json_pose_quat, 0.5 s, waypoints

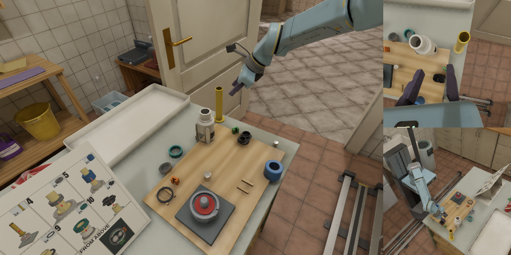R 697 -263 222, 55 16 -82, 33 -94 3, 46. Camera 411 306 603, 50 -54 -68, -79 -61 -9
{"arm": {"position": [0.697, -0.263, 0.222], "rotation": [0.034, -0.939, -0.163, -0.301], "gripper": 0.046}}

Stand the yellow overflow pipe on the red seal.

{"arm": {"position": [0.730, -0.312, 0.202], "rotation": [0.017, -0.938, -0.045, -0.343]}}
